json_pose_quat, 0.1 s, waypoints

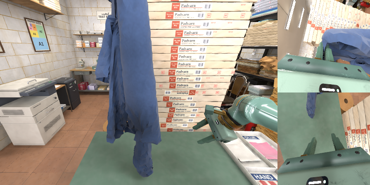R 505 -252 1170, 39 42 -82, 91 0 42, 50. L 500 48 1721, 82 -57 -3, -4 0 -100, 7. Base. Head 0 22. Camera 130 0 1512, 93 0 -37, 0 -100 0
{"right": {"position": [0.505, -0.252, 1.170], "rotation": [0.001, 0.642, 0.706, 0.299], "gripper": 0.050}, "left": {"position": [0.500, 0.048, 1.721], "rotation": [0.316, -0.340, 0.634, -0.619], "gripper": 0.007}, "base": [0.000, 0.000, 0.000], "head": [0.001, 0.384]}

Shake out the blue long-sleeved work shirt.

{"right": {"position": [0.504, -0.252, 1.170]}, "left": {"position": [0.499, 0.049, 1.721], "rotation": [0.317, -0.339, 0.632, -0.621], "gripper": 0.006}, "base": [0.000, 0.001, 0.000], "head": [0.001, 0.392]}
